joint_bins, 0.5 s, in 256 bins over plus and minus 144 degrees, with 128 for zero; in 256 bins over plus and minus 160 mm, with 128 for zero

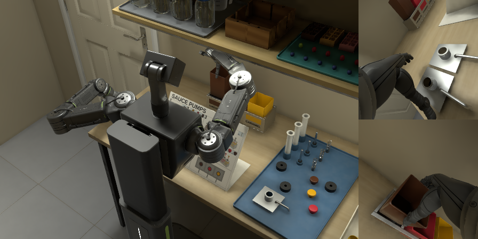R joints 104 -4 -101 60 76 -70 69, 623 106 235, -2 4 -100, 100 1 -2, 81, tips 12 -12 102, 18 91 102, 4 91 106, -10 90 102, -24 85 87. L joints 108 134 -114 121 100 -60 -47, 254 472 78, 1 0 -100, -87 49 -1, 81, tips 12 31 88, 18 -111 90, 3 -110 91, -11 -111 88, -26 -105 69. Torso joints 737. Base. Camera -767 -805 1391, 56 50 -66, 62 -78 -6

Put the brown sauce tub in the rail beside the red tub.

123 129 130 129 122 128 130 240 129 128 128 128 128 128 128 128 128 128 127 128 128 128 128 128 128 128 128 128 128 128 255 128 128 128 128 128 128 128 128 128 128 128 128 128 128 128 127 128 128 128
